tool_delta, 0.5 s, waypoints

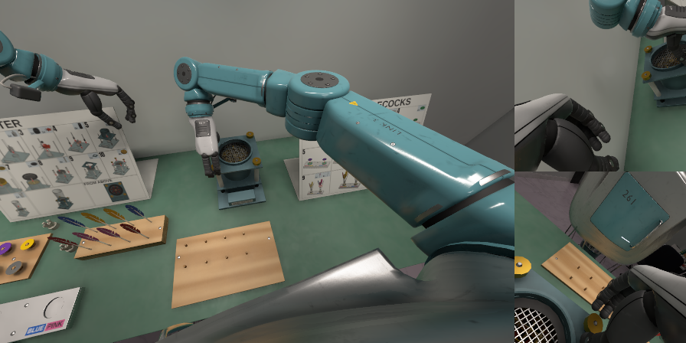R -117 378 310, 0 100 0, 11 0 -99, 31, tips 15 24 124, 22 70 125, 4 70 125. L -358 283 385, 0 100 0, -57 0 -82, 19, tips 15 -30 125, 21 -64 126, 4 -64 125. Base. Head -19 53. Camera 536, 0 80 60, 100 0 0

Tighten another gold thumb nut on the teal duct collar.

R500500502501500497492t500505500i500495500m500496500 L500500500500500500501t500500500i500500500m500500500 B500500500 E501500
